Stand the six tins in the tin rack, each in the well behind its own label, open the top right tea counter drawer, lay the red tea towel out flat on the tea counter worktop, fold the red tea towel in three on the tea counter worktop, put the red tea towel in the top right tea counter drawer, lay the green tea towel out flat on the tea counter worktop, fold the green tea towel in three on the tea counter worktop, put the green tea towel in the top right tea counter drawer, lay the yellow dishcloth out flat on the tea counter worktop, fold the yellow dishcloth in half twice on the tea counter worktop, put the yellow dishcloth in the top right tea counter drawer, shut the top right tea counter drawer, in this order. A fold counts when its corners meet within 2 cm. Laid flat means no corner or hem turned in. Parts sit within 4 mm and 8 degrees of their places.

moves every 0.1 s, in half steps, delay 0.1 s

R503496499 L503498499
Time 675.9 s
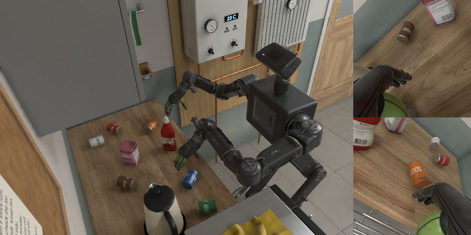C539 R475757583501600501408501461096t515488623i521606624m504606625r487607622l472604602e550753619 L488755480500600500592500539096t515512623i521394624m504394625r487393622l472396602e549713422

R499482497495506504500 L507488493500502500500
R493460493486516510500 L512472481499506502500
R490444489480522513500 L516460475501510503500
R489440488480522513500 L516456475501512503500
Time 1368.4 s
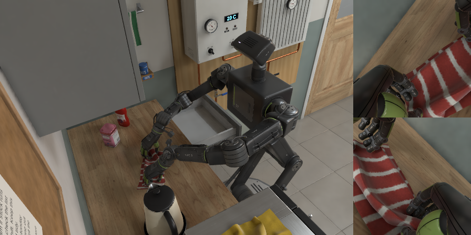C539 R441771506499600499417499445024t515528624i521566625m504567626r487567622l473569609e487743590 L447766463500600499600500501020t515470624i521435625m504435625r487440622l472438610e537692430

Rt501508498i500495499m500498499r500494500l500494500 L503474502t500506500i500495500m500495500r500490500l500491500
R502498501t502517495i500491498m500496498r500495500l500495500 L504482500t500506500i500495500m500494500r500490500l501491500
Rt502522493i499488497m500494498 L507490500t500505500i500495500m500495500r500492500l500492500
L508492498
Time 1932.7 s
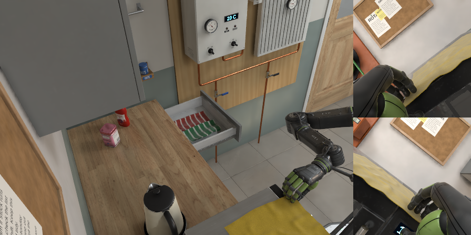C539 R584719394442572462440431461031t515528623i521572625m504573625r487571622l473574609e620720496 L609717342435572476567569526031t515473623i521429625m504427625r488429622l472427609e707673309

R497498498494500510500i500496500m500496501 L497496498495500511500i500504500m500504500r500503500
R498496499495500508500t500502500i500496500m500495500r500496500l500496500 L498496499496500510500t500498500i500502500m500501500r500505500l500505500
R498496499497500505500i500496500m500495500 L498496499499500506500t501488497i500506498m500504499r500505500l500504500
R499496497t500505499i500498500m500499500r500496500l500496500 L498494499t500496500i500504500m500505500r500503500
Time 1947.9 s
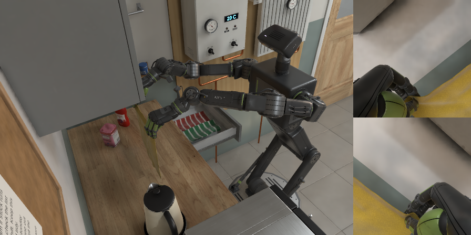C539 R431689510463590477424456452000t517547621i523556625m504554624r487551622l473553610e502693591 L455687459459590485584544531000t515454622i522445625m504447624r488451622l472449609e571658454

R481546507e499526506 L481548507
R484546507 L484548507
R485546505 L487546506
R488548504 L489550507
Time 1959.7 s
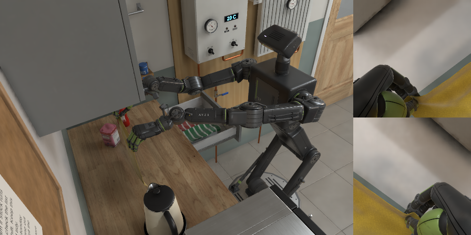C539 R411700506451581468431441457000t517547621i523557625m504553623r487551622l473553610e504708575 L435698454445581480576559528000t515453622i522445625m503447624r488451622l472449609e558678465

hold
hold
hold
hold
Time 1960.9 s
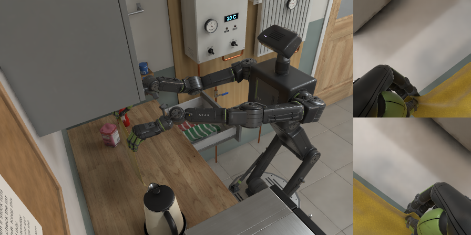C539 R411700506451581468431441457000t517547621i523557625m504553623r487551622l473553610e504708575 L435698454445581480576559528000t515453622i522445625m503447624r488451622l472449609e558678465

R519524507504500498500 L522524507502498497500
R522528509505502496500 L527526510503500495500
R527520510503500495500 L530520509501500494500
R530516512504500493500 L533516511501500494500
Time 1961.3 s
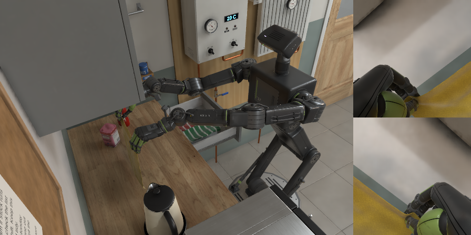C539 R414705507452583471430444456000t517547621i523557625m504553623r487551622l473553610e504713579 L439703456448583481578556529000t515453622i522445625m503447624r488451622l472449609e560676459

R531512515504500493500 L534514514503500492500
R533512516504500493500 L534512514503500492500
R533510516504500493500 L535512515503500492500
R534510514504500493500 L534512514503500492500
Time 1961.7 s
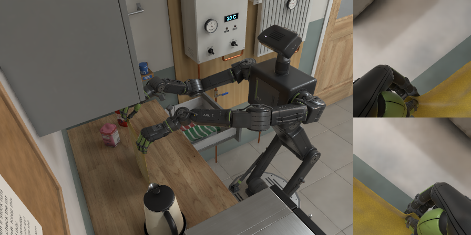C539 R420708511456586473427448454000t517547621i523557625m504553623r487551622l473553610e505717583 L445706459452586482580551530000t515453622i522445625m503447624r488451622l472449609e564674454

R534512514504500493500 L532512513504500493500
R531514515504500493500e502508520 L532514513504500493500
R529514514504500493500 L532516513503500492500
R529516514504500493500 L532516513503500492500
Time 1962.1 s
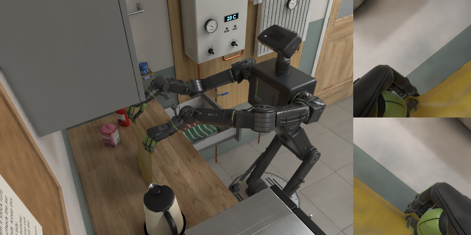C539 R427711514460588475425453453000t517547621i523557625m504553623r487551622l473553610e505720588 L452710462456588484583547531000t515453622i522445625m503447624r488451622l472449609e566672451

R530518512504500493500 L532516513503500492500
R530518512503500495500 L530516512503500495500
R529518514503500495500 L528520512503500495500
R528520512503498495500 L528522512501500494500
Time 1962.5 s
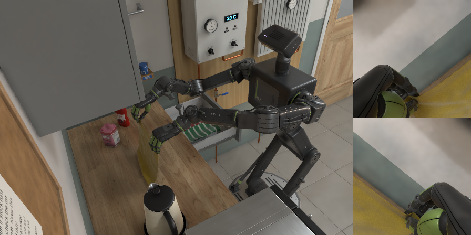C539 R433716517464591478423458452000t517547621i523557625m504553623r487551622l473553610e507724592 L458714465460591486585542532000t515453622i522445625m503447624r488451622l472449609e568672448

R526522511503500495500 L528522512500500496500
R526524511 L526522511502500497500
R522520509502500497500 L525522509502500497500e502500497
R516512505 L516514505e503498499
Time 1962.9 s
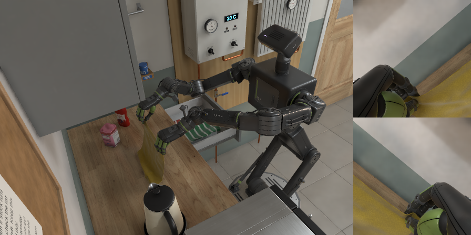C539 R438721519467592479422461451000t517547621i523557625m504553623r487551622l473553610e508727595 L463719468463592487586539532000t515453622i522445625m503447624r488451622l472449609e570672446

R508502503 L507504500499500497500e498500503
Le496504502
L503496499
hold
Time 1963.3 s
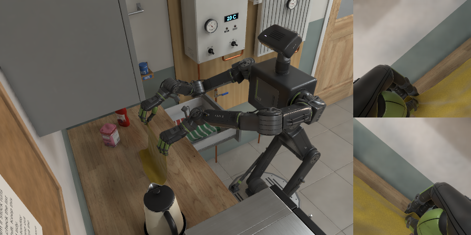C539 R439722520468592480422462451000t517547621i523557625m504553623r487551622l473553610e509728596 L464721468465593486587538532000t515453622i522445625m503447624r488451622l472449609e570672446

hold
L504498500
hold
R503496502
hold
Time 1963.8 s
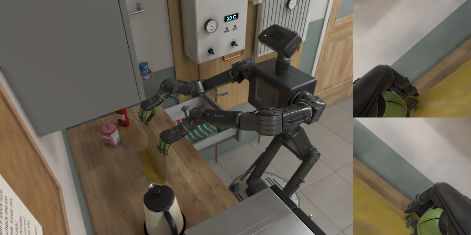C539 R439723520468592480422462451000t517547621i523557625m504553623r487551622l473553610e509728596 L464721468465593486587538532000t515453622i522445625m503447624r488451622l472449609e570672446

hold
hold
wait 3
R516514505503500499500 L516514505501500498500
R529530511504500498500 L530532512502500497500
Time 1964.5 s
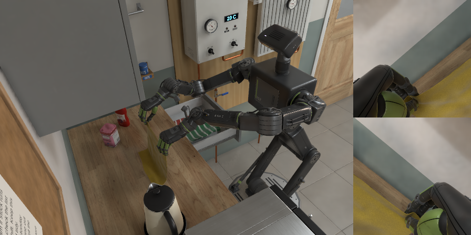C539 R440724520468593480422462451000t517547621i523557625m504553623r487551622l473553610e509728597 L465722469465593487587537532000t515453622i522445625m503447624r488451622l472449609e570672445

R535538515503500495500 L535540515502500497500
R534538517503500495500 L535538515503500495500
R534538517503500495500 L535538515503500495500
R534538514503500495500 L534538514503500495500e500508496
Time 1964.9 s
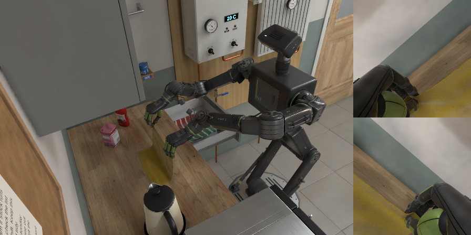C539 R447733524471594482420466450000t517547621i523557625m504553623r487551622l473553610e512734602 L472731472468594489588534533000t515453622i522445625m503447624r488451622l472449609e571675443

R534538514503500495500 L534540514501500494500
R534538514503500495500 L533538516501500494500
R533538516503500495500 L534538517503500495500
R533538516504500493500 L535538515503500495500
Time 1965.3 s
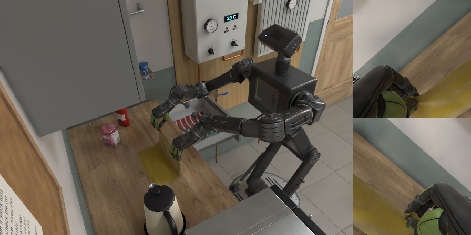C539 R454741527475595484419470449000t517547621i523557625m504553623r487551622l473553610e516738607 L479740476472596490589530533000t515453622i522445625m503447624r488451622l472449609e572677441

R534538514504498493500 L535538515501500494500
R534538514504500493500 L534538514501500494500
R533538516503500495500 L533538516501500494500e497510501
R533538516505500496500 L534538514501500494500
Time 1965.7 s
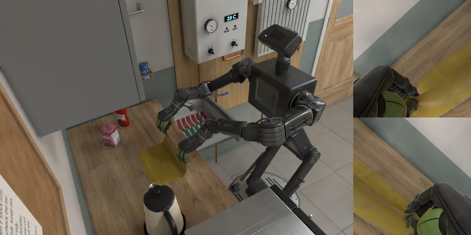C539 R461750531479597487418475448000t517547621i523557625m504553623r487551622l473553610e520742612 L486748479476597492591525534000t515453622i522445625m503447624r488451622l472449609e571681440

R534538517505500496500e516508524 L534538517503500492500
R535538515504500493500 L534538514504500493500
R534538514504500493500 L534540514503500495500
R532538513504500493500 L534540514501500494500
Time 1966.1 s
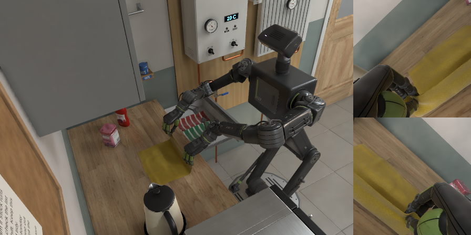C539 R468759534483598490417480448000t517547621i523557625m504553623r487551622l473553610e524744617 L493757482481598494592520534000t515453622i522445625m503447624r488451622l472449609e571685440

R531538515503500495500 L534538514501500494500
R531536515503500495500 L531536515501500494500e496512502
R521522508 L521522508e495508504
L510504504501500498500
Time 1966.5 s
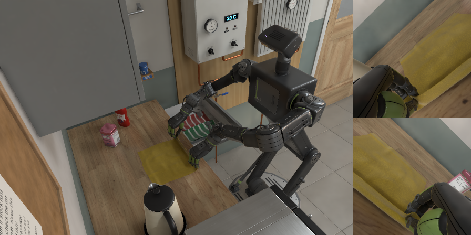C539 R474767537487599492417484447000t517548621i523557625m504553623r487551622l473553610e528747621 L498765485485599494592516534000t515453622i522445625m503447624r488451622l472449609e570688440

hold
hold
hold
L503498499
L501496498
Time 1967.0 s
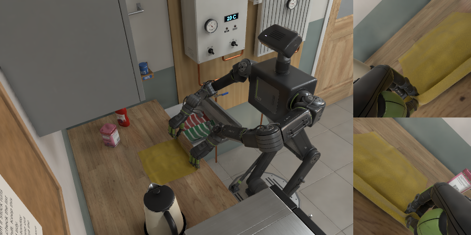C539 R474767537487599492417484447000t517548621i523557625m504553623r487551622l473553610e528746621 L499765485485599495592516535000t515453622i522445625m503447624r488451622l472449609e570688440

L500496500
hold
hold
hold
R506500501 L507500500
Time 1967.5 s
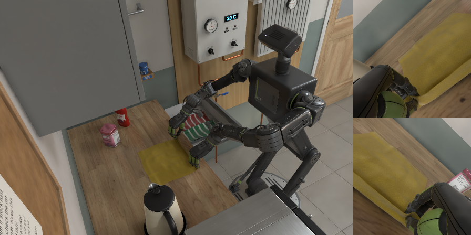C539 R474766537487599492417484447000t517548621i523557625m504553623r487551622l473553610e528746621 L498764485485599495592516535000t515453622i522445625m503447624r488451622l472449609e570688440

R510500504 L509502501
R511500505 L511502502
R510500504 L512502503
hold
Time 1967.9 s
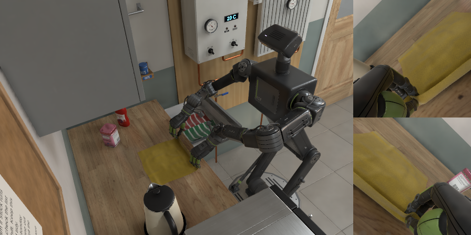C539 R476767538486599492417484447000t517548621i523557625m504553623r487551622l473553610e529747622 L500765486485599495593516535000t515453622i522445625m503447624r488451622l472449609e570688440

hold
R502498501
hold
R504498500
R506496501t500510495i498489495m500498499r500502500l499502500 L506498501t503488494i498511495m501503498r500498500l500497500
R510496504t499495501i498498499m500504501r500508500l499508500 L511498502t501503500i498502498m501497500r500492500l500494500
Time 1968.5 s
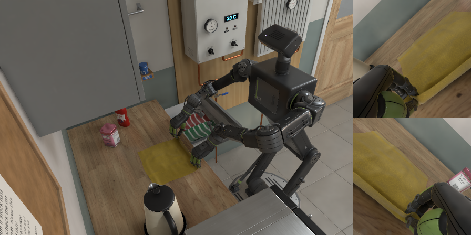C539 R476767538487599492417484447000t517548621i523557625m504553623r487551622l473553610e529747623 L500765486485599495592516535000t515453622i522445625m503446624r488451622l472449609e570689440

R511496505t498485503i498505500m500509502r501508499l500508500 L512498503t500515503i499494500m500492501r500490500l500488500
R511498505t498483504i499505500m500509502r500509500l500506500 L512496503t501515503r500491500l500492500
R511498505t499482503i500510501m500510501r500510500l500509500 L511496502t501519502i500489500m500489501r500491500l500491500
R511498505t500492501i500506500m500505500r500507500 L511496502t500508500i500494500m500495500r500493500l500494500
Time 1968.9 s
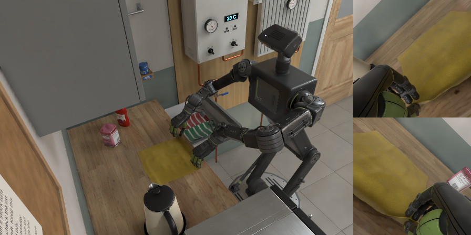C539 R478767539487599492417484447015t515533624i521562625m504563625r488561621l473562610e530747624 L502765487485599495592516535012t515466624i521439625m504439625r488440622l472438609e571689439

R511496505t500492500i500508500m500507500r500508500l500509500 L512498503t500509500i500491500m500492500r500490500l500490500
R511496505t500497500i500503500m500503500r500504500l500505500 L512498503t500504500i500495500r500493500
R510496504t500492500i500508500m500508500r500508500l500508500 L511498502t500508500i500492500m500492500r500491500l501491500
R510498504t500496500i500504500m500504500r500504500l500504500 L511496502t500505500i500495500m500495500r500495500
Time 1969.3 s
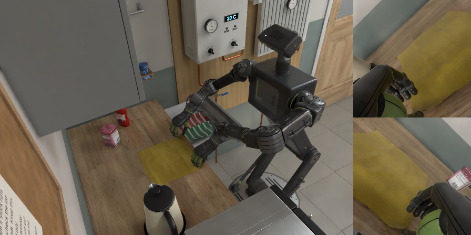C539 R479767540487599492417484447031t515524625i521570626m504570625r487570621l472572610e531746626 L504765487485599495592516535032t515477624i521430625m504430625r488429622l472428609e571689439

R511498505t500491500i500508500m500508500r500509500l500508500 L512496503t500508500i500492500m500492500r500492500l500492500
R511496505i500506500m500506500r500506500 L511496502
L506498501
L504498500
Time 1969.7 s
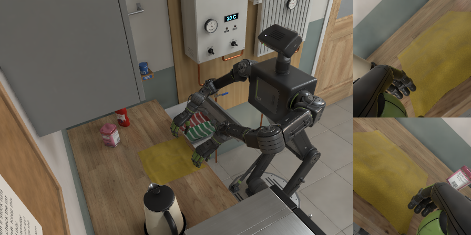C539 R481767541486599492417484447049t515515625i521578626m504579626r487579621l472581610e532746627 L506765488485599495592516535049t515485624i521421625m504421625r488421622l472419610e571689439

R503492499 L503492499e498490503
R503486499 L503486499
R503476499 L503476499
R503468499 L503470499
